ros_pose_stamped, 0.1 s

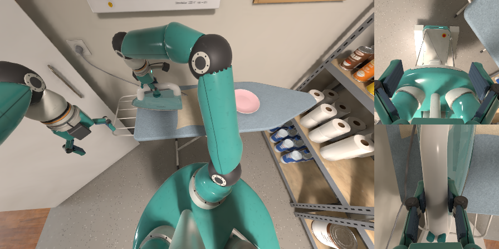R 512 -311 1041, -1 -29 -96, -69 69 -20, 28. L 434 8 1096, 0 0 -100, 0 -100 0, 96. Camera 105 -52 1476, 32 -39 -86, -77 -64 0
right_pose: {position: {x: 0.5116, y: -0.3113, z: 1.0408}, orientation: {x: 0.368, y: -0.918, z: 0.135, w: 0.058}}
right_gripper: {position: 0.0277}
left_pose: {position: {x: 0.4337, y: 0.0079, z: 1.0955}, orientation: {x: 1.000, y: 0.000, z: -0.001, w: 0.000}}
left_gripper: {position: 0.0960}

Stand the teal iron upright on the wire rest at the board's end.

right_pose: {position: {x: 0.5109, y: -0.3110, z: 1.0445}, orientation: {x: 0.367, y: -0.919, z: 0.136, w: 0.057}}
right_gripper: {position: 0.0003}
left_pose: {position: {x: 0.4327, y: 0.0083, z: 1.0958}, orientation: {x: 1.000, y: 0.000, z: 0.000, w: 0.000}}
